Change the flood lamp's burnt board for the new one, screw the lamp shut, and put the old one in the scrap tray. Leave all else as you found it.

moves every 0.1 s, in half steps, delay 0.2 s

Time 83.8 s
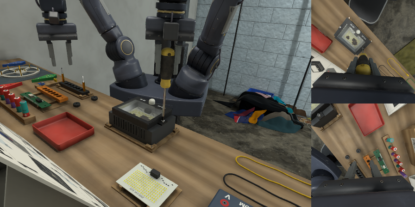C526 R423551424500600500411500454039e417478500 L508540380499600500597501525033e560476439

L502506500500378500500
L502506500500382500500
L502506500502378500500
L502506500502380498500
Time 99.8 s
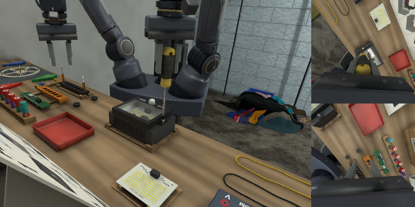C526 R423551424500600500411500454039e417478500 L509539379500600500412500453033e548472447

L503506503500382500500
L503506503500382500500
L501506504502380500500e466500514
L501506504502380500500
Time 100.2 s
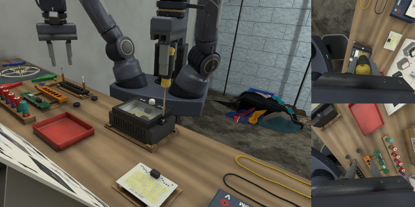C526 R423551424500600500411500454039e417478500 L509539379500600500478500403033e544472449

L501506504500378500500e457504518
L501506504500382500500
L499504504500398500500
L498504502500420500500
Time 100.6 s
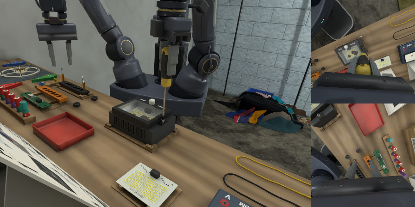C526 R423551424500600500411500454039e417478500 L509539380500600500560500420033e536472453

L500506502500444500500e463506510
L500506502500462500500e461508510
L500506502500480500500
hold
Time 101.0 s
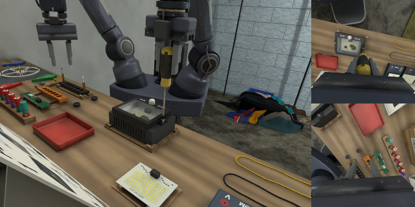C526 R423551424500600500411500454039e417478500 L509539380500600500588500453033e529473455

hold
L502494502500498500500e490502502
L502484502500506500500e485504505
L500484502500546500500e498500500
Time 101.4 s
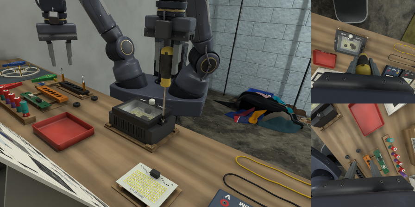C526 R423551424500600500411500454039e417478500 L509539380500600500590500456033e528474455

L502490502500590500500e521494493
L504496501500610500500e542492485
L504498499500614500500
L502498500500612502500
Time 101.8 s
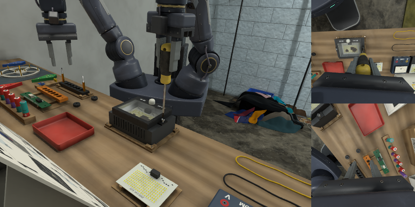C526 R423551424500600500411500454039e417478500 L509537380500600501554500416033e531473454

L500498500500614502500
L502498502500616500500
L502498502500612500500
L502498500500614500500
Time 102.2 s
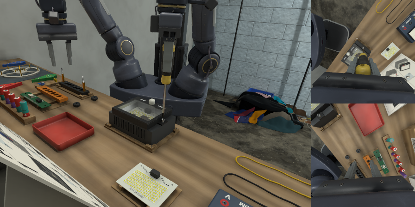C526 R423551424500600500411500454039e417478500 L509537379500600501474501404033e539472451

L500498500500616500500
L500498502500616500500
L500498502500614500500
L500500502500616502500
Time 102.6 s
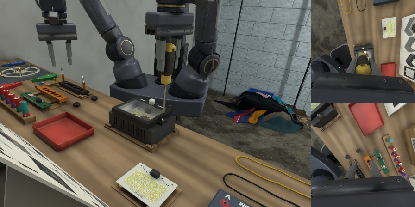C526 R423551424500600500411500454039e417478500 L509536379501600500411501455033e545472448

L500498502500614502500
L500498502500614500500
L498498502500614500500
L500498502500614500500
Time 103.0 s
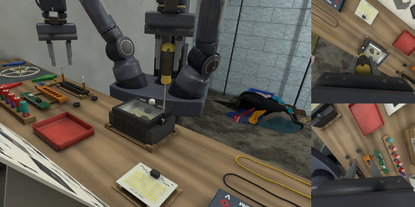C526 R423551424500600500411500454039e417478500 L508537379500600500407500537033e549473446

L501498504500616500500e511500494
L501498504500616500500
L501500504500614500500
L502500502498614500500
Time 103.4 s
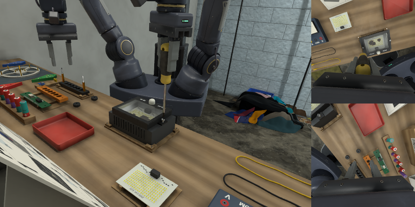C526 R423551424500600500411500454039e417478500 L508536379500600500467500594033e552473444

L500498502498614500500
L501498504500614500500
L501498504500614500500
L502498502500612500500
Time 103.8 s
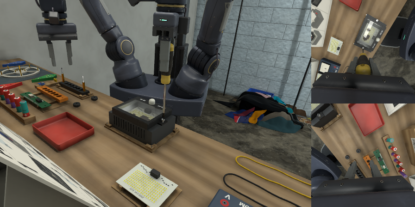C526 R423551424500600500411500454039e417478500 L508537380500600500548500588033e556474442

L502498502500616500500
L502498502500614500500
L503498503500614502500
L503498503500612500500e507504494
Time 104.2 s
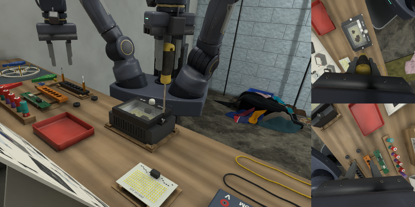C526 R423551424500600500411500454039e417478500 L508537380500600500598500522033e558475440

L502500502500608500500
L502500502500580500500
L504504501500544500500
L502510502500520500500e508506492
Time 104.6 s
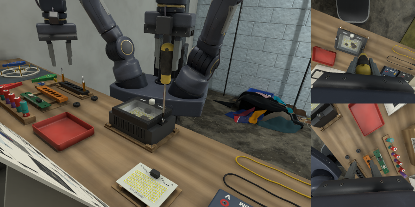C526 R423551424500600500411500454039e417478500 L509537380500600500587500451033e560476439

L500516502500500500500
L500512502500458500500
L500508502500418500500
L500506502500398500500
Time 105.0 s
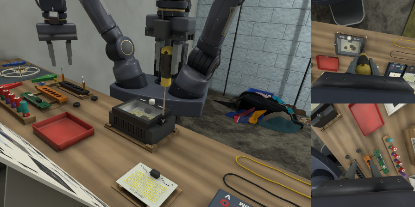C526 R423551424500600500411500454039e417478500 L509539380500600500588500453033e561476438

L500506502500394500500
L500506502500392500500
L500506500500394500500
L502506500500394500500
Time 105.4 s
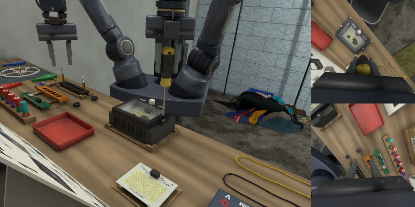C526 R423551424500600500411500454039e417478500 L508539380499600500596501527033e559475440

L502506500500394500500
L502506500500394500500
L500506500500392498500
L502506500502394498500
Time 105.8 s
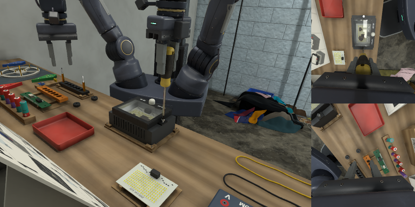C526 R423551424500600500411500454039e417478500 L508539380499600500550501586033e557475441

L502506500502396500500
L502506502500412500500
L502506502500426498500e483496508
L502506502500448498500
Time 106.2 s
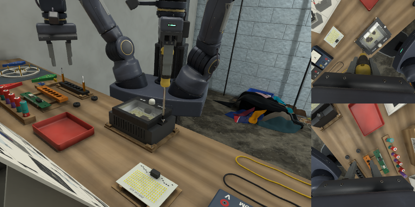C526 R423551424500600500411500454039e417478500 L508539379499600500481500598033e555474442

L502506502502464498500
L502508502502482500500
hold
hold
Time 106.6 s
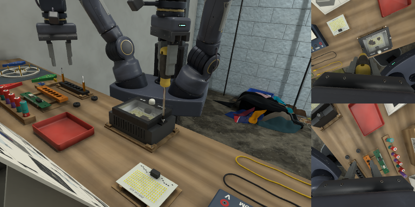C526 R423551424500600500411500454039e417478500 L508539379500600499455500589033e553473443

R520498496500498500500 L502490502
R541498489498494500500 L502470502500500498500
R566498482498490500500 L506454501498500498500
R587500477500486500500e490512455 L510454498492502500500
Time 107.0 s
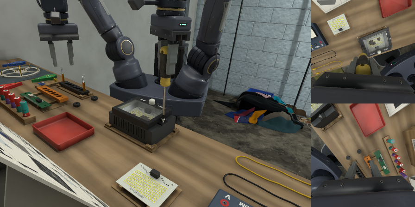C526 R427551422500600500412500452039e417478499 L508536379500600500455500589033e553473443

R602500470500482500500 L524484489475508499500
R609498466500482500500 L540514479460514496500
R616496467498482500500 L552532474448518495500
R617498466500482500500 L553538472442516498500
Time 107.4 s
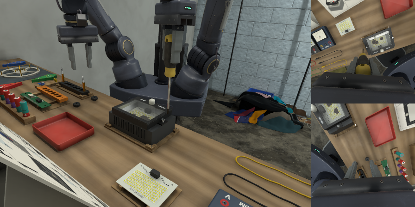C526 R447551416500600500418500442039e416481487 L512533377501599484460516590033e559472449

R614500467500482500500 L545540480457498518500
R615500465498482500500 L535542484474480539500
R616498467498482498500e545524414 L533544485482470549500
R614498467500480498500 L532542487483468553500
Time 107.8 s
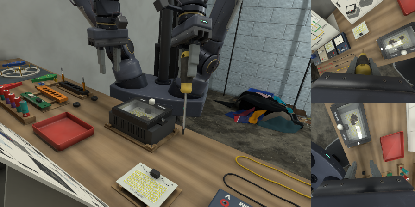C526 R472551409499600500427499432039e424484470 L522542371492588453456539581033e573471460

R606504469500482500500 L530540487483468553500
R600510472498482500500 L532542487483466553500
R568526481498488498500 L532540487485466552500
R539542490500494498500 L532538487485468552500
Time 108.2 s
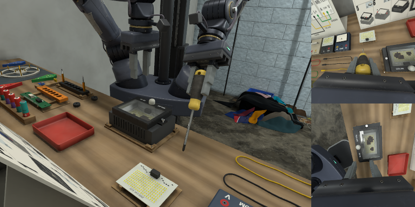C526 R495552402499600500437499422039e437490454 L529551368473574438426525562033e580472465

R513546495 L532538485484468550500
R502538500 L533540483482470549500
R498524502 L535544482474482542500e472512420
L533544485464500532500e480530390
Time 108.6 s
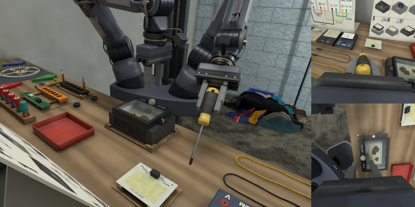C526 R500561400500600500439499421039e440493449 L536560364465554423409499541033e576472459

L532546487456514524500e497556357
L530548489450522517500e512588338
L527548492454522512500
L520546496463518508500
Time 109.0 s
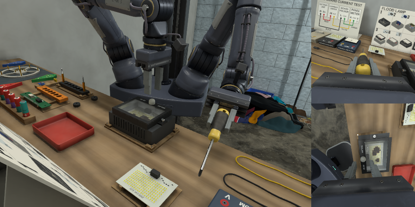C526 R500562400500600499439499421039e440493449 L543571361452522415412495548033e576483432

L510546498477510505500
L502550500
L498544502
L500530502
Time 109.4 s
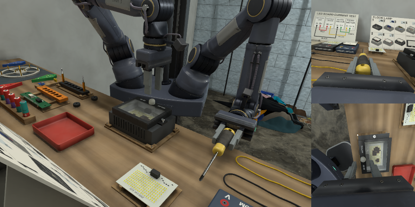C526 R500562400500600499439499421039e440493449 L546582361444505417417501556033e579501413

L500516502
L498504502
hold
L498498502
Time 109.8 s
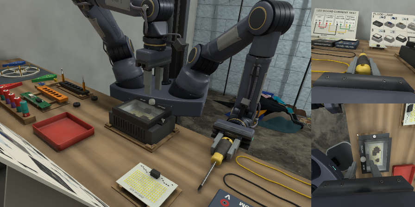C526 R500562400500600499439500421039e440493449 L546586361445505417417501555033e580505409

hold
hold
hold
L497498503
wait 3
R498512502 L498496500500500500514
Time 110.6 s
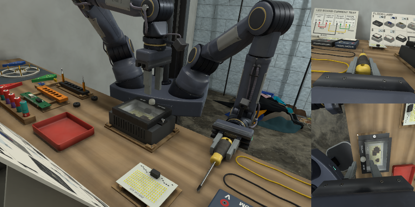C526 R500562400500600499439500421039e440493449 L546586361445505417417501555033e580506409

R499526504
R497536505e494514489 L498498502
R497536503e494516489
R498532502e496512491
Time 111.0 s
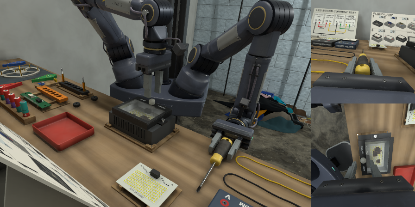C526 R500567401500600499439500421039e439495448 L546586361445505417417501555047e579505409

R499522504500500500461e498508492 L500496502
R498512502 L500484502
L501472504
L499458506
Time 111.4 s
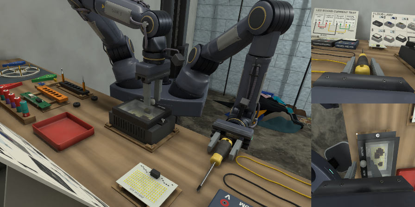C526 R500572401500600500439500421039e439496446 L546585361445505417417501555047e580504410

L499450506
L499454504
L501466504
R498498502 L500482502
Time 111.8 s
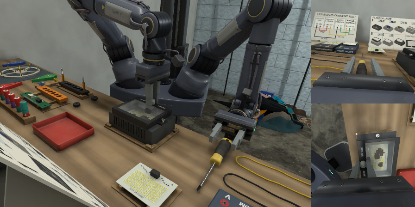C526 R500572401500600500439500421019e439497446 L546576361445505417417501555047e579496417

hold
hold
hold
R498492502
R498486502
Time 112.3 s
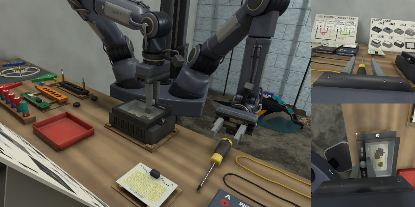C526 R500572401500600500439500421019e439497446 L546574361445505417417501555047e579494419

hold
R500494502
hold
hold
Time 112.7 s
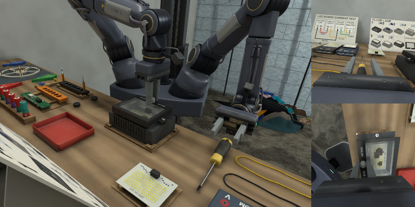C526 R500570401500600500439500421019e439496447 L546574361445505417417501555047e579494419

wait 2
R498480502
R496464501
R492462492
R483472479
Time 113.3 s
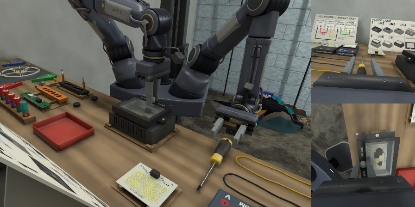C526 R500568401500600500439500421019e439495448 L546574361445505417417501555047e579494419

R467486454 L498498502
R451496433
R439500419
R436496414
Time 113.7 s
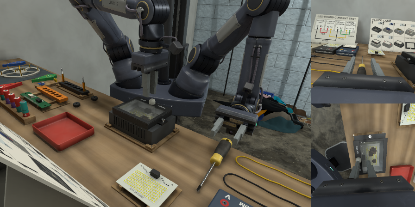C526 R495563393500600500439500421010e438497446 L546574362445505417417501555047e579494419

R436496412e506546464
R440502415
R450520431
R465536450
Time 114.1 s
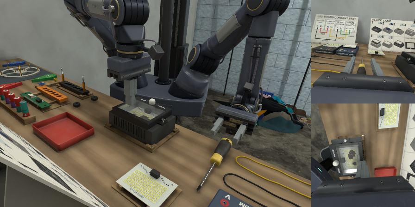C526 R482563374500600500439500421000e440506439 L546574361445505417417501555047e579494419

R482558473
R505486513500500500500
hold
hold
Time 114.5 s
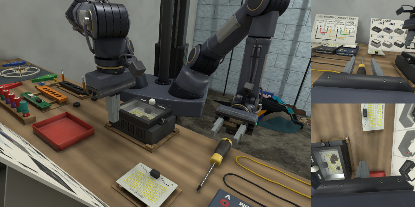C526 R476572365500600501439500421000e441511436 L546574361445505417417501555047e579494419

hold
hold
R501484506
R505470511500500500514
